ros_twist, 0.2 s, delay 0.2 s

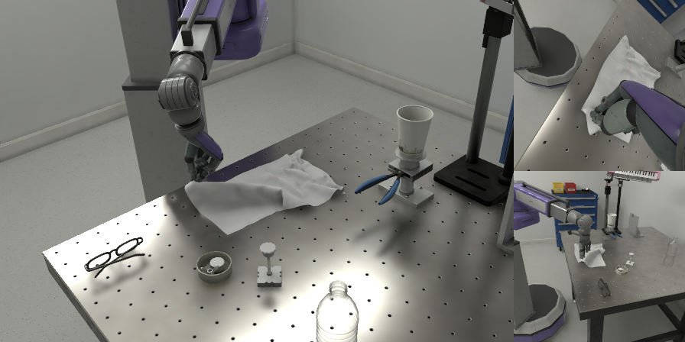R 33 -546 73, -34 -24 -91, 74 53 -42, 0, tips 16 48 121, 24 49 119, 5 52 123, -8 29 64, -17 31 57. Camera 336 -1621 805, -12 83 -55, 99 11 -5

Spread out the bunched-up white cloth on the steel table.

twist: {linear: {x: -0.074, y: -0.035, z: -0.071}, angular: {x: 0.00, y: 0.02, z: -0.15}}
gripper: {position: 0.000}
thumb: {thumb_x: 0.000, thumb_y: 0.000, thumb_z: 0.000}
index: {index_x: 0.000, index_y: 0.000, index_z: 0.000}
middle: {middle_x: 0.000, middle_y: 0.000, middle_z: 0.000}
ring: {ring_x: 0.000, ring_y: 0.000, ring_z: 0.000}
little: {little_x: 0.000, little_y: 0.000, little_z: 0.000}
